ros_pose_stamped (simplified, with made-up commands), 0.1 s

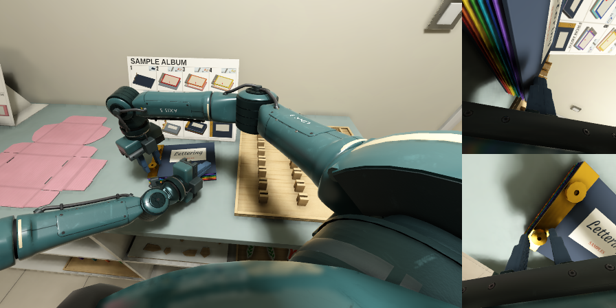R 556 -80 62, 0 0 -100, 32 -95 0, 32. L 463 -218 51, 38 -88 -27, 16 -23 96, 0. Base. Head -36 44. Camera 95 -48 486, 58 -42 -69, -59 -81 0
right_pose: {position: {x: 0.5564, y: -0.0798, z: 0.0624}, orientation: {x: -0.987, y: -0.163, z: -0.001, w: 0.000}}
right_gripper: {position: 0.0322}
left_pose: {position: {x: 0.4625, y: -0.2182, z: 0.0508}, orientation: {x: 0.776, y: 0.182, z: 0.107, w: 0.594}}
left_gripper: {position: 0.0000}
base: {forward: 0.0000, left: 0.0000, turn_left: 0.000}
head: {pan: -0.627, tilt: 0.768}

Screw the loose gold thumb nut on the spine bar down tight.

right_pose: {position: {x: 0.5569, y: -0.0800, z: 0.0629}, orientation: {x: -0.987, y: -0.162, z: -0.001, w: 0.000}}
right_gripper: {position: 0.0142}
left_pose: {position: {x: 0.4624, y: -0.2175, z: 0.0489}, orientation: {x: 0.778, y: 0.183, z: 0.106, w: 0.591}}
base: {forward: 0.0000, left: 0.0001, turn_left: 0.000}
